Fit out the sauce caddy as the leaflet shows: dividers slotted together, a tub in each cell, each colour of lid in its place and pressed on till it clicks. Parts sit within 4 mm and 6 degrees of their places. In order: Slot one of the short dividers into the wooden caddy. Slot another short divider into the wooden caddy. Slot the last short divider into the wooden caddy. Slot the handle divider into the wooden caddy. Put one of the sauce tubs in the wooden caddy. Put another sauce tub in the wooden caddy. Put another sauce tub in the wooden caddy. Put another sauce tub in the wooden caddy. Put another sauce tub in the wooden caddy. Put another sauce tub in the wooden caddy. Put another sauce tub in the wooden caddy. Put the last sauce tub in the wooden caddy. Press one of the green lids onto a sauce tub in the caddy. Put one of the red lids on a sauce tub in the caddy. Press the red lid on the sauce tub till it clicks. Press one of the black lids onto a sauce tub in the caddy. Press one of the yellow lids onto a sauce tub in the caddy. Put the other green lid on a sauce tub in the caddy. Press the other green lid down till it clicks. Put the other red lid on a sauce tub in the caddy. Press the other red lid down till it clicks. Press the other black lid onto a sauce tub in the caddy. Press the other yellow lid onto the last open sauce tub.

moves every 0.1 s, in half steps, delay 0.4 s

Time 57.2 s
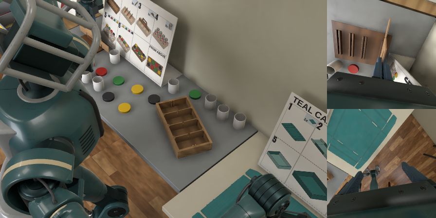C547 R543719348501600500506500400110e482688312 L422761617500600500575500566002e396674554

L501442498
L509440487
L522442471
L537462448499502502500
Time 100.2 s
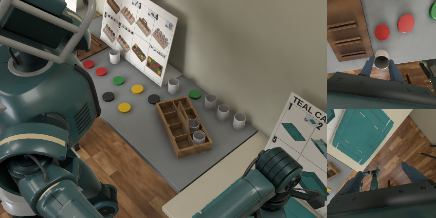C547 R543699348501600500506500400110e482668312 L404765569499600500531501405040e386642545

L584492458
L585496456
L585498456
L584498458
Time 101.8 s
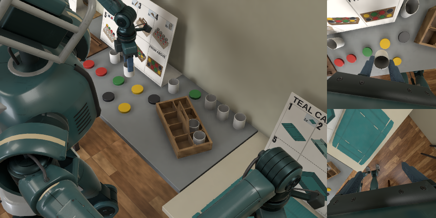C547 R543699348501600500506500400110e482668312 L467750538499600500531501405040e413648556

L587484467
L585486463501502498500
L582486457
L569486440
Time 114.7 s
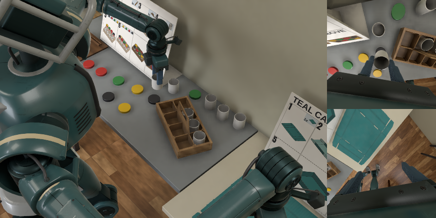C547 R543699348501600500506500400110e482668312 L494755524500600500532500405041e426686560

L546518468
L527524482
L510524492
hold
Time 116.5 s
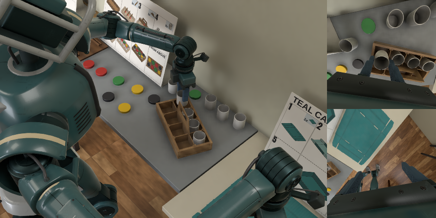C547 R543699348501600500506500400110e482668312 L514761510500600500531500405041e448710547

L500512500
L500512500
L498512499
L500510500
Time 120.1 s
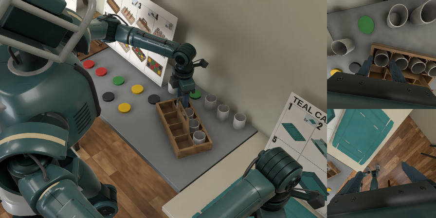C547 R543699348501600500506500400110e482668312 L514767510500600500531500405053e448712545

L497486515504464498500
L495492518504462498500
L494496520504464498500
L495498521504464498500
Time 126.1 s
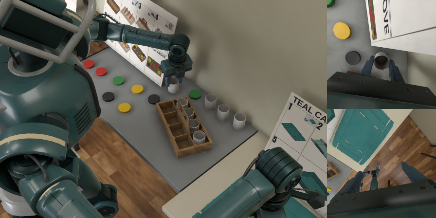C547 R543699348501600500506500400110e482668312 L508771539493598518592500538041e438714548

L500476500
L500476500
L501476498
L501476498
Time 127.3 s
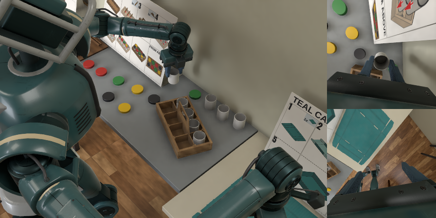C547 R543699348501600500506500400110e482668312 L508758536493598518593500537041e439710550

L495500475498538499500
L494500477500538500500
L496498478500540500500
L497498476499538502500
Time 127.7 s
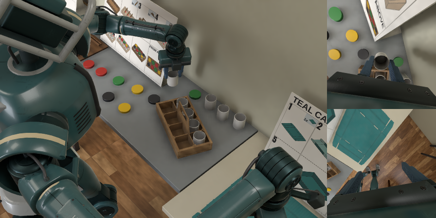C547 R543699348501600500506500400110e482668312 L507756531497598519599500513041e439708551

L495498475499538502500
L495498475500538500500
L494500477500538500500
L495500475500538500500
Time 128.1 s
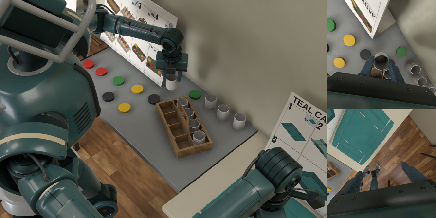C547 R543699348501600500506500400110e481668312 L505756526503598519599500484041e437707552

L497500476500540500500
L497498476500540500500
L495498475500538500500
L493498474500538500500
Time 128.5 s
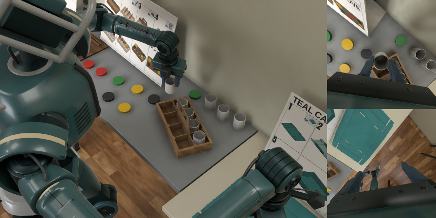C547 R543699348501600500506500400110e481668312 L504756521508598518590501456041e437706552

L495500475499538502500
L495500475499538502500
L495498475500538500500
L495500475498538499500
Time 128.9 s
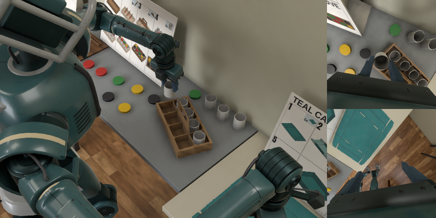C547 R543699348501600500506500400110e481668312 L503756515513598515573501432041e436705553

L494502477500538500500
L495506479500534500500
L497510486500520500500
L498514492500508500500
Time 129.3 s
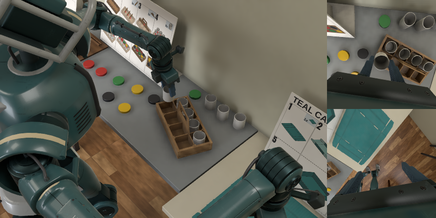C547 R543699348501600500506500400110e481668312 L502755510516598511553501415041e436704553

L499514494
L499512497
L500510500
L500506500
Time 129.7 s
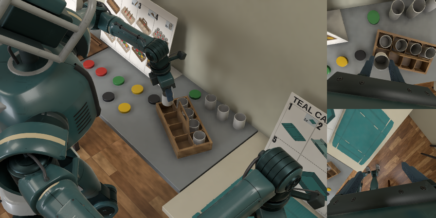C547 R543699348501600500506500400110e481668312 L501757506518598507532501405041e436704553

hold
L500500500
hold
hold
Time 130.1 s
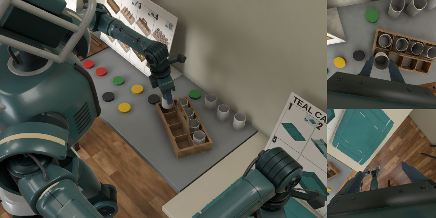C547 R543699348501600500506500400110e481668312 L501759505518598507531501405041e435705553

L500500500
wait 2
L500502500
L500506500
L502508501
L502510501
L502510501498502499500
L500510500
L499510502
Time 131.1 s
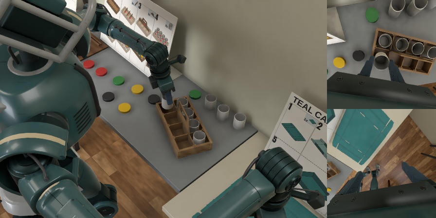C547 R543699348501600500506500400110e481668312 L501760505518598507532501405041e435705553

L500512500
L502512501
L502510501
L500510500
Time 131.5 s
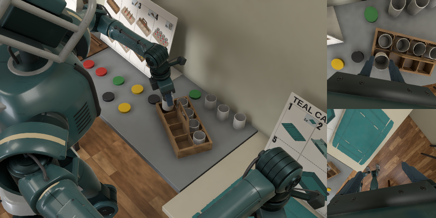C547 R543699348501600500506500400110e481668312 L501762506518598506531500405041e435706553

L498510499
L501510498
L501510498
L500510500
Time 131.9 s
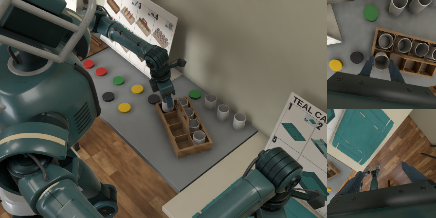C547 R543699348501600500506500400110e481668312 L501765506518598506531500405041e435707552

L499512502
L500512500
L500512500
L500510500
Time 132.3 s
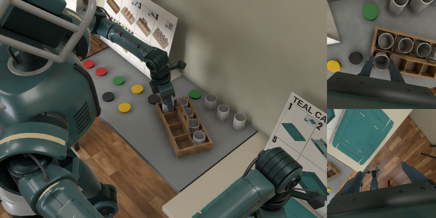C547 R543699348501600500506500400110e481668312 L501767506518598506531500405041e435708552

L500510500
L500510500
L500508500
L500500500
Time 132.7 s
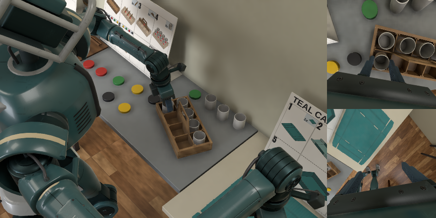C547 R543699348501600500506500400110e481668312 L501770506518598506531500405041e434709551

hold
hold
hold
hold
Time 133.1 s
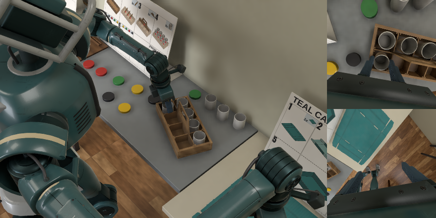C547 R543699348501600500506500400110e481668312 L501771506519598506531500405041e434709551

hold
L500500500500500500514
L500500500500500500506
L500498500
L500484500
L502466501
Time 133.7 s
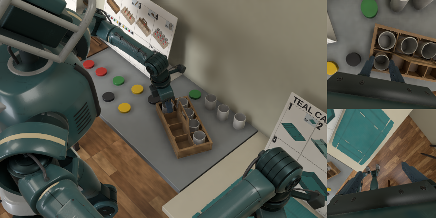C547 R543699348501600500506500400110e481668312 L501771506518598506531500405041e434709551

L500444500
L502430501
L523430506
L547444512
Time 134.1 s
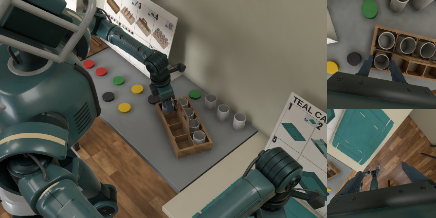C547 R543699348501600500506500400110e481668312 L501769506518598506531500405047e434709551

L569470515
L583490517500500500511
L589500519
L588504520
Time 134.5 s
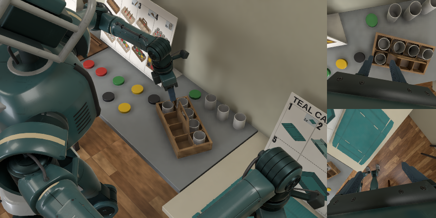C547 R543699348501600500506500400110e481668312 L503756506519598506531500405047e436705553

L589506522
L585510521
L568530517
L550552512
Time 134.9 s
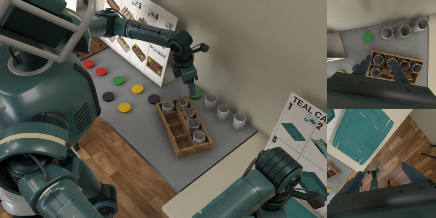C547 R543699348501600500506500400110e481668312 L522752511518598506531500405058e447708548

L529552507
L514540505
L504524501
hold
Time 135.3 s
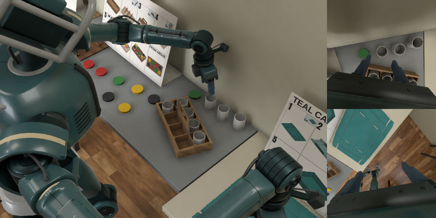C547 R543699348501600500506500400110e481668312 L539757515518598506531500405058e459711540

L500500500500498500500
hold
hold
hold
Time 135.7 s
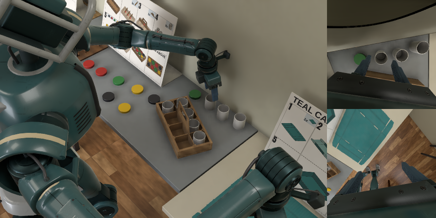C547 R543699348501600500506500400110e481668312 L542764515518598506531500405058e461714537

L500506500
L500514500
L500520500
L500522500
L500524500
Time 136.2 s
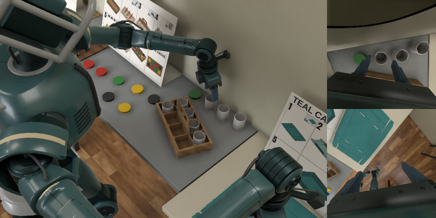C547 R543699348501600500506500400110e481668312 L542764515518598506531500405058e461714537

L499524502
L499520502
L500516500
hold
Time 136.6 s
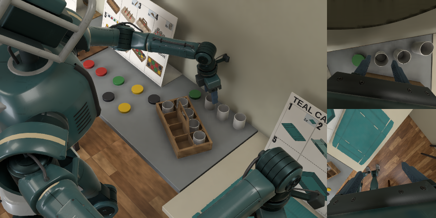C547 R543699348501600500506500400110e481668312 L542767515518598506531500405058e461715536

hold
L500500500500502500479
hold
L500500500500500500500
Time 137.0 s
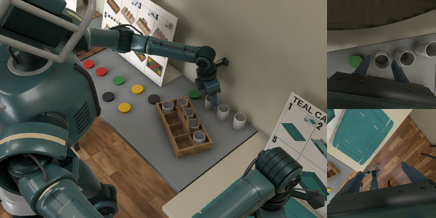C547 R543699348501600500506500400110e481668312 L542772515518598506531500405058e460716535

hold
hold
hold
hold
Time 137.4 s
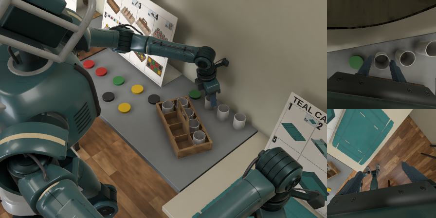C547 R543699348501600500506500400110e481668312 L542772515518598506531500405044e460716535

hold
L500484500
L501466498
L501444498e505476513
L500426500
L498414499
L493410496
